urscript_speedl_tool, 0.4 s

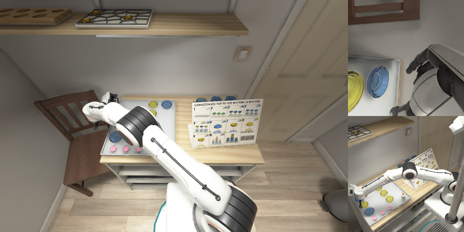R -376 725 682, 50 70 51, -70 -2 72, 65, tips 21 7 177, 21 126 178, 9 62 106, -15 57 94, -30 55 85. Base. Head 0 50. Camera 828, 0 77 64, 100 0 0

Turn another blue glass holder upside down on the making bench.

speedl(in_tool([0.065, 0.006, 0.032, -0.05, -0.06, -0.12]), a=5)
rq_move(133)
set_thumb([0.000, 0.000, 0.000])
set_index([0.000, 0.000, 0.000])
set_middle([0.000, 0.000, 0.000])
set_ring([0.000, 0.000, 0.000])
set_little([0.000, 0.000, 0.000])
set_base([0.000, 0.000, 0.000])
set_head([0.00, 0.00])
